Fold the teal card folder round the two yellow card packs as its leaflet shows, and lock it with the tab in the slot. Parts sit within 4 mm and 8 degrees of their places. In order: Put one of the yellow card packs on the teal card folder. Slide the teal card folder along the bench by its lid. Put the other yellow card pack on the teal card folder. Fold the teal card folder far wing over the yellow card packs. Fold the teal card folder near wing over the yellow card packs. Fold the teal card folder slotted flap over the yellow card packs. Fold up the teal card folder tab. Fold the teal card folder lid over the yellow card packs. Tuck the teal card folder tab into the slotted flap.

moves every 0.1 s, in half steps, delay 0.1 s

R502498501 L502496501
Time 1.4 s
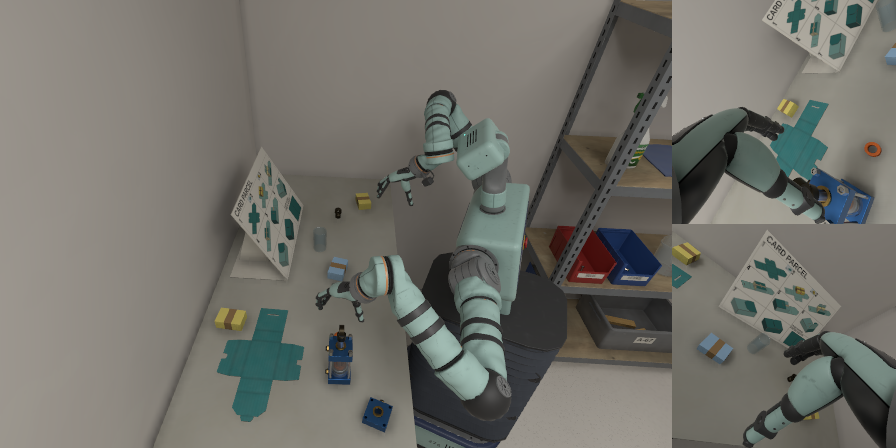C539 R550669492500600500410500544080t513490603i518589604m503590605e590620554 L508684398500600500590500457081t513510603i518411604m503410605e575677344

R504492501 L504492501
R506478500501500502500e517472493 L506478500e506478498
R506464500e528448490 L506464500501500502500e511458495
R508452500e528440490 L508452500e509444495
R508446500e526442490 L506444500e503442497
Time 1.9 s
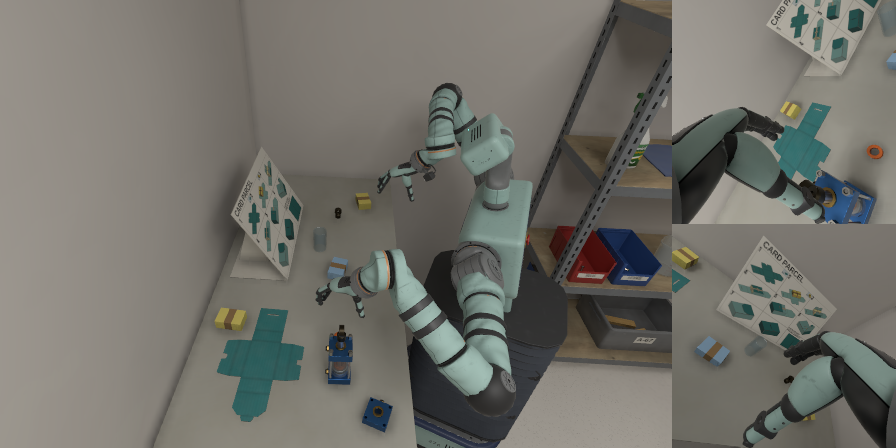C539 R550663492500600500410500544080t513490603i518589604m503590605e594614553 L508679398500600501590501457081t513510603i518411604m503410605e576672343

R504448501e522446491 L502446501e501444498
R501454502e518450491 L501452502e501448498
R499458502e514454492 L501458502e503452497
R501462502e512456492 L501460502e503454497
R502458501e512456492 L502458501e503454497
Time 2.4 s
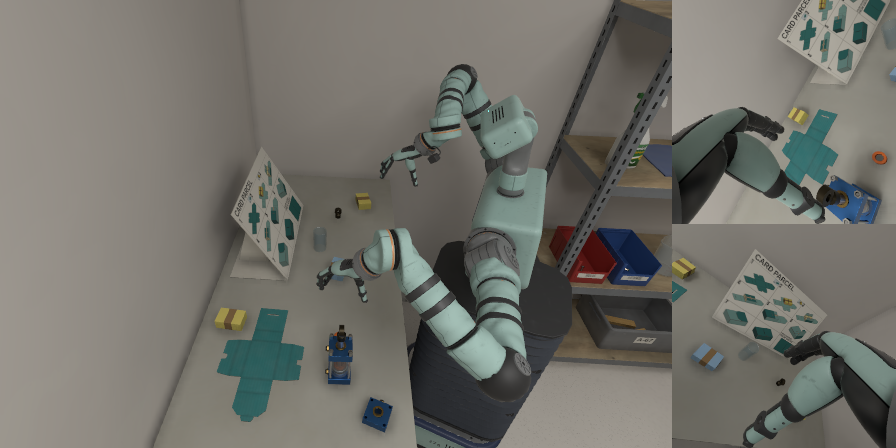C539 R550650492500600500410500544080t513490603i518589604m503590605e600599551 L508666398500600501590500457081t513510603i518411604m503410605e577657342

R502456501e512456492 L504456501e501456498
R502460501e510456493 L502458501e501458498
R501462504e510456493 L501458502e499456498
R501464504e508458493 L501462502e501458498
R501474502e505464494 L501474502e503464497
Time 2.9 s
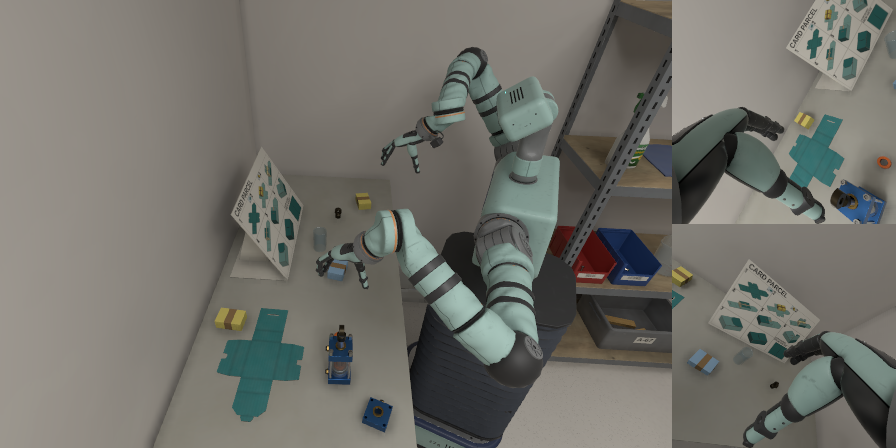C539 R550639492500600500410500544080t513490603i518589604m503590605e604586549 L508655398500600501590501457081t513510603i518411604m503410605e577644342

Re501480496 Le499484498
R501498502
R501498502499500498500 L502498501500500500500
hold
hold
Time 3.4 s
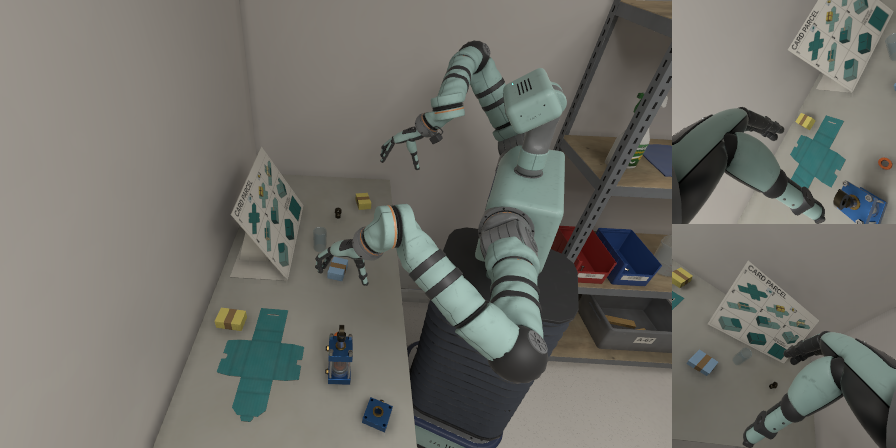C539 R549638492501600500410501544080t513490603i518589604m503590605e604582548 L508653398500600500590500457081t513510603i518411604m503410605e577640342

hold
Rt500498499i500503498m500501499 L504494501
Rt500491496i500510495m500507497
Rt499485491i500517489m500513492
Rt498484489i500518488m500517489
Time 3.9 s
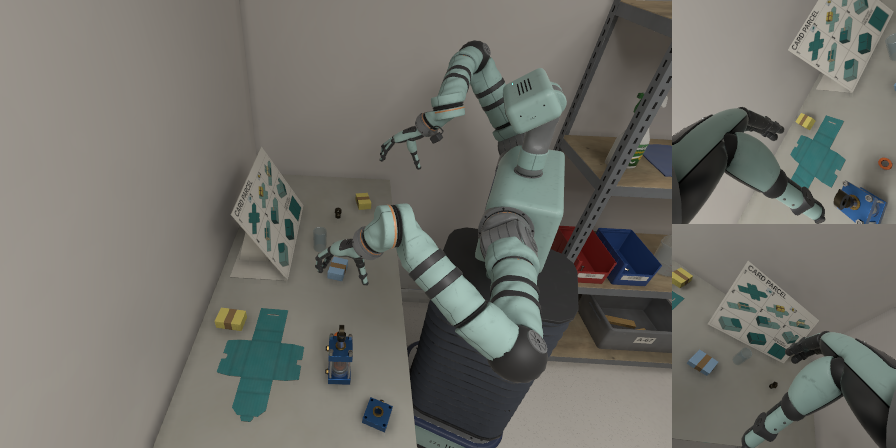C539 R550638492501600500410501544080t513484601i518595601m503594603e604581548 L508653398500600500590500457081t513510603i518411604m503410605e577640342

Rt500487489i500512490m500511491
Rm500509492
Rm500505496
hold
hold
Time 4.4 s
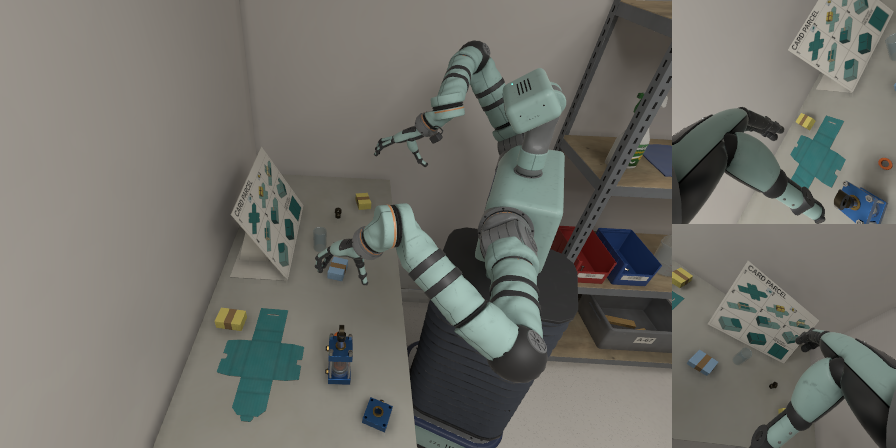C539 R550638492501600500410501544080t512469589i518610590m503611591e604581548 L508653398500600500590500457081t513510603i518411604m503410605e577640342

R504498501498500501500
R506502498491504496500e499502504
R508508491481508493500
R509514487471512488500e490514515
R511518480461518482500e489520520
R513518473452524477500e487526527
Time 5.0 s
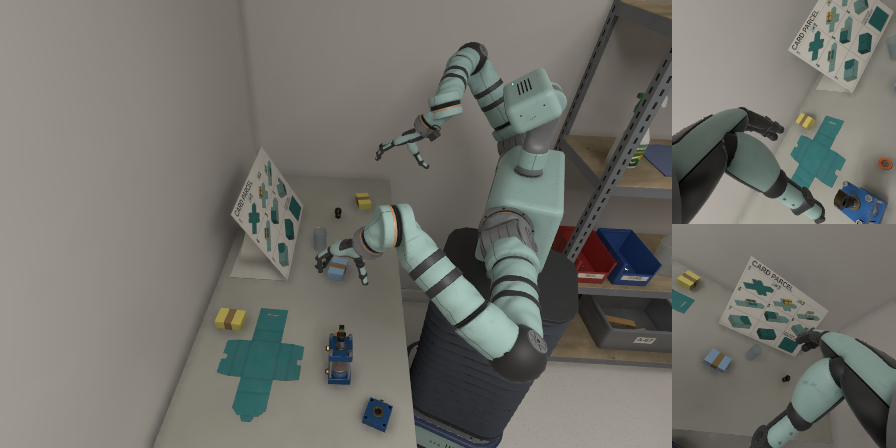C539 R551640489506599486413512548080t512469589i518610590m503611591e603583551 L508653398500600501590500457081t513510603i518411604m503410605e577640342

R514516469442530471500e485534534
R512506463431538464500e485540540
R509496460423548456500e484548544
R501482462418558447500e485554548
R491466469413564438500e488562551
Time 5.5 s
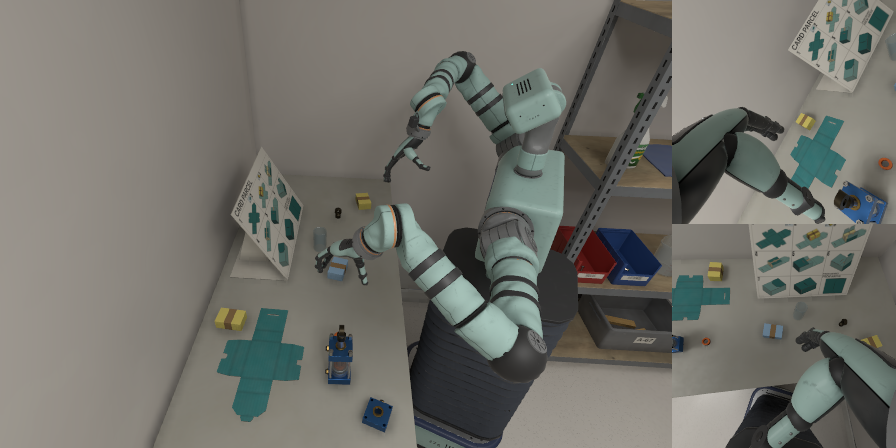C539 R553643478517570430442565550080t512469589i518610589m503611591e599593560 L508653398500600500590500457081t513510603i518411604m503410605e577640342

R474452481408572429500e490568551
R452442501405580417500e497574555
R433438526401584404500e502580556
R410444557398586392500e507584554
R391462592394588381500e515584552
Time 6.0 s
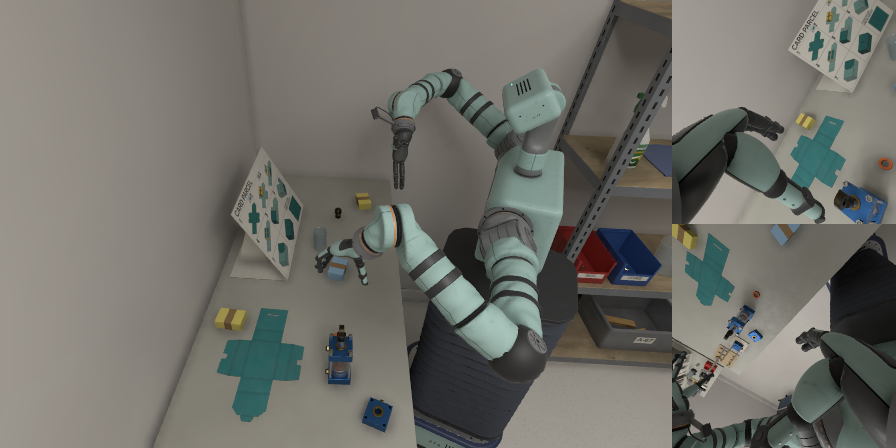C539 R541628474471491405525595483080t512469589i518610589m503611591e598611574 L508653398500600501590500457081t513510603i518411604m503410605e577640342

R378496623392590371500
R376538647390590365500
R388580653392590367500
R410614647397588374500
R437634633404588386500e508542512
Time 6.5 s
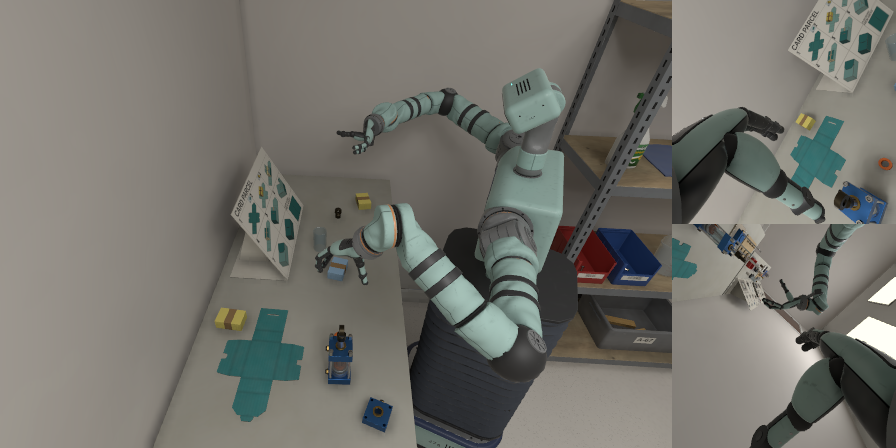C539 R506633510404515476520478404080t512469589i518610589m503611591e603630585 L508653398500600500590500457081t513510603i518411604m503410605e577640342

R461644624413590396500e504526505
R486644617421592408500e501518502
R509642608430596423500e498516501
R528636604439598432500e496514499
R544622600448598442500e495506497
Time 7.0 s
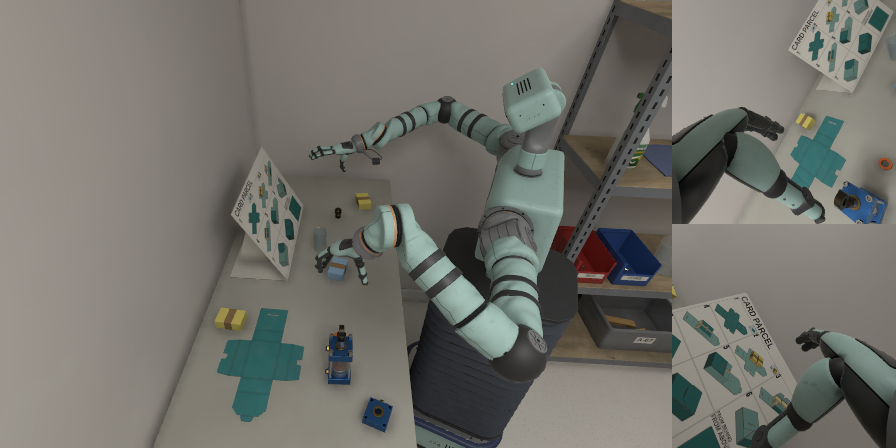C539 R499675544448586500417450476080t512469589i518610589m503611591e604638587 L508653398500600500590500457081t513510603i518411604m503410605e577640341

R557608594459598452500e497502497
R565594587472594460500e493508496
R571582579482590468500e493508496
R573568570488582472500e493508496
R570552563496574478500e494502495
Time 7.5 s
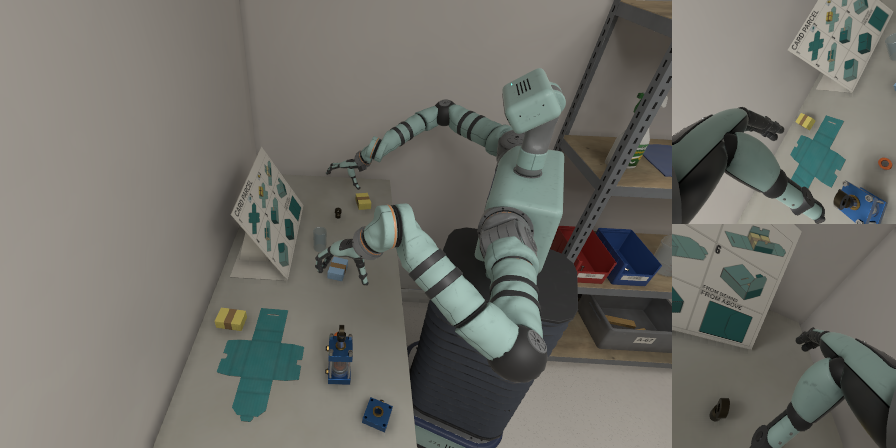C539 R515705569485599493425494566080t512469589i518610589m503611591e604640587 L508653398500600500590500457081t513510603i518411604m503410605e577640341

R566542554501564483500
R559530545504554486500
R550522537507544488500
R540514530507534490500
R531508522507526494500
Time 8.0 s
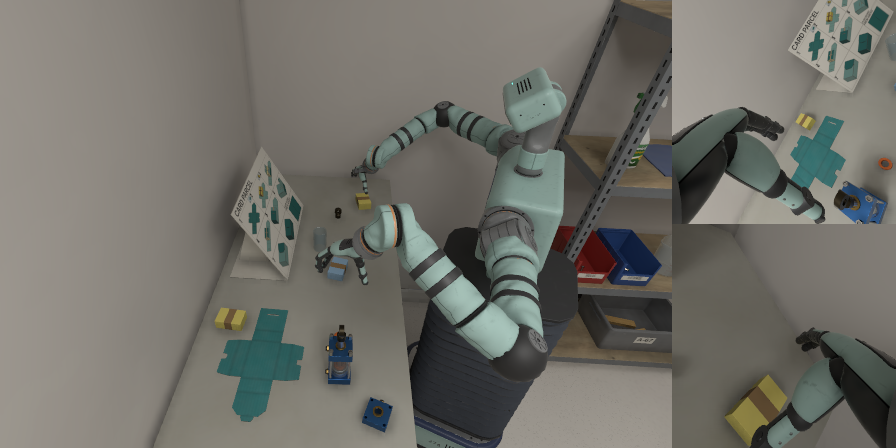C539 R532717582497600496473503596080t512469589i518610589m503611591e604641586 L508653398500600500590500457081t513510603i518411604m503410605e577640341

R521504515505516496500
R512500507503508497500
hold
R502496501500500500500
hold
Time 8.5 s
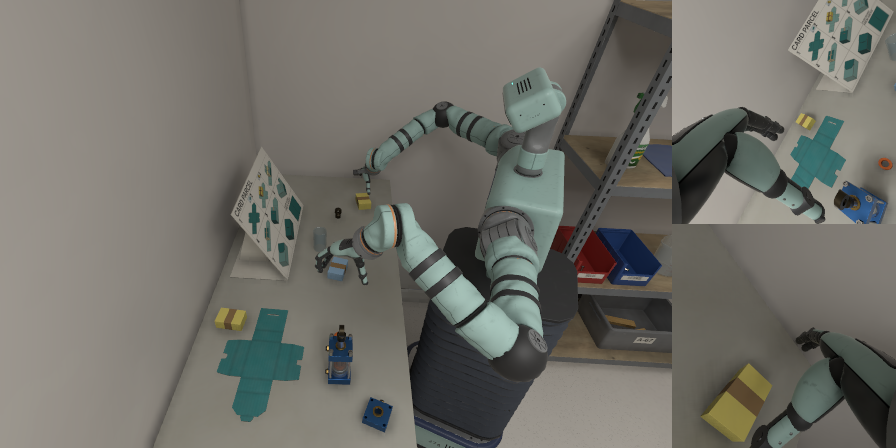C539 R537718586500600500487500599080t512469589i518610589m503611591e603641586 L508653398500600500590500457081t513510603i518411604m503410605e577640341

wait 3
R504496501
hold
R502496501
R502496501
hold
Rt500502502i500498502m500497502
R500498494t500508507i500492507m500492507
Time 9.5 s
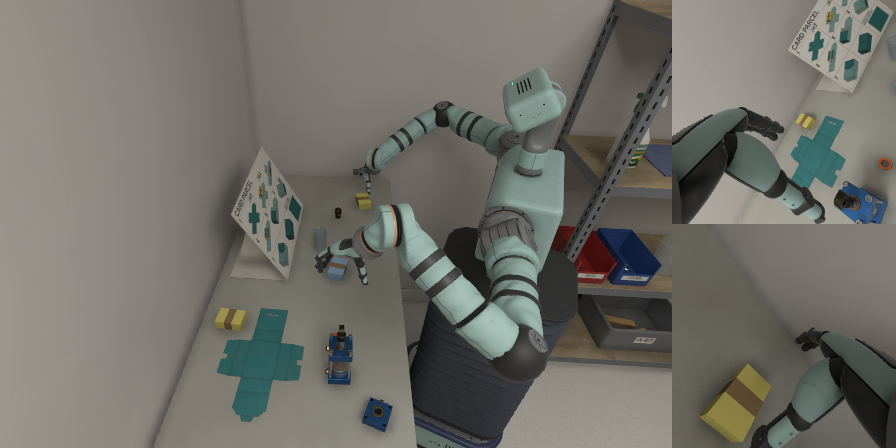C539 R537718586500600500487500599080t512469589i518610589m503611591e603641586 L508653398500600500590500457081t513510603i518411604m503410605e577640341

R496498487500498500500t500512509i500488509m500488509
R497496488t500510508i500487509m500488509
R501496496i500494504m500494504
Rt500504502i500495503m500494503
Rt500504502i500496502m500496502
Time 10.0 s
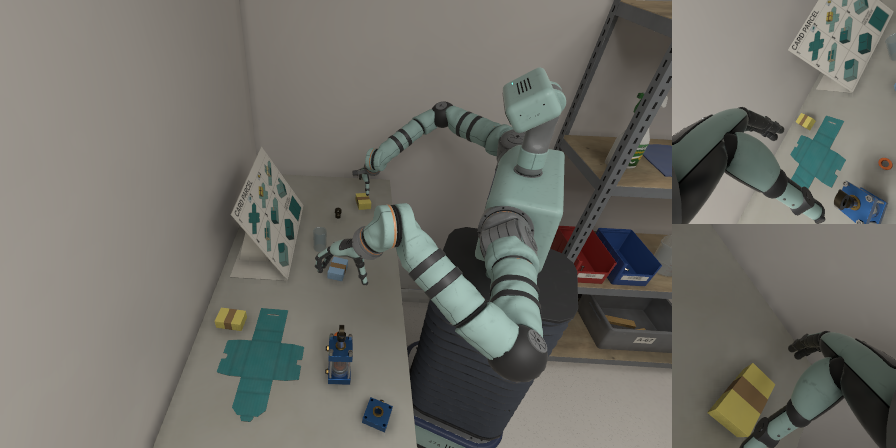C539 R536718584500600500486500599080t512481599i518597600m503598601e602641585 L508653398500600500590500457081t513510603i518411604m503410605e577640341

Rt500502501i500498501m500498501
Rt501507502i500490504m500493502
Rt500497499i500499501m500499501 L504496501
Rt500502500i500499500m500499500 L507494502
Rt500514504i500493502m500496501
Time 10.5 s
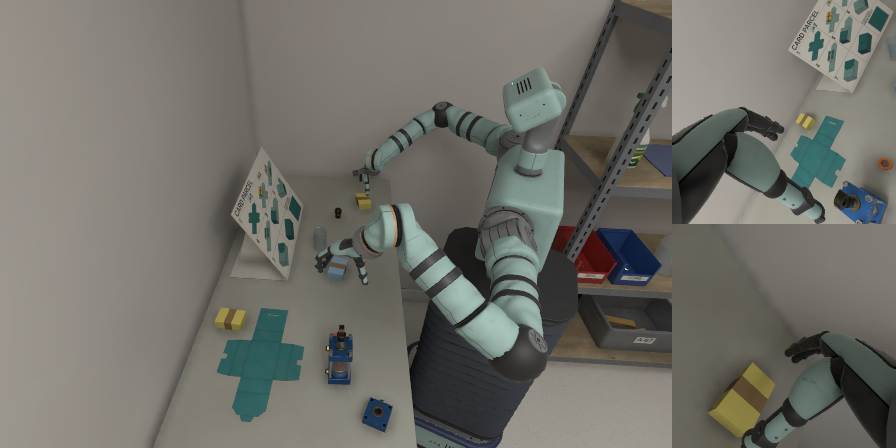C539 R536718584500600500486500599080t513486601i518589603m503591604e602641586 L508653398500600500590500457081t513510603i518411604m503410605e577640341

Rt500501500i500502499m500502499
hold
Rt500493498
R502506501m500501500
R502530501
